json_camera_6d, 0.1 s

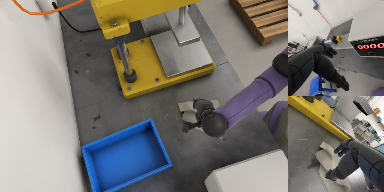R 204 72 867, 11 44 89, 1 -90 44, 59, tips 17 3 106, 26 78 107, 7 78 107. L 528 207 527, 11 45 89, 47 -81 35, 83, tips 17 11 104, 26 -92 107, 7 -92 107. Camera 868, -11 -45 -89
{"right": {"position": [0.204, 0.072, 0.867], "rotation": [-0.994, 0.042, 0.100, 0.006, -0.898, 0.440], "gripper": 0.059, "thumb": [0.017, 0.003, 0.106], "index": [0.026, 0.078, 0.107], "middle": [0.007, 0.078, 0.107]}, "left": {"position": [0.528, 0.207, 0.527], "rotation": [-0.873, -0.381, 0.305, 0.475, -0.807, 0.351], "gripper": 0.083, "thumb": [0.017, 0.011, 0.104], "index": [0.026, -0.092, 0.107], "middle": [0.007, -0.092, 0.107]}}

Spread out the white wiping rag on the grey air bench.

{"right": {"position": [0.206, 0.073, 0.878], "rotation": [-0.993, 0.012, 0.119, 0.041, -0.901, 0.431], "gripper": 0.061, "thumb": [0.017, 0.002, 0.106], "index": [0.026, 0.078, 0.106], "middle": [0.007, 0.078, 0.106]}, "left": {"position": [0.528, 0.207, 0.527], "rotation": [-0.873, -0.381, 0.304, 0.475, -0.807, 0.351], "gripper": 0.083, "thumb": [0.017, 0.011, 0.104], "index": [0.026, -0.092, 0.107], "middle": [0.007, -0.092, 0.107]}}
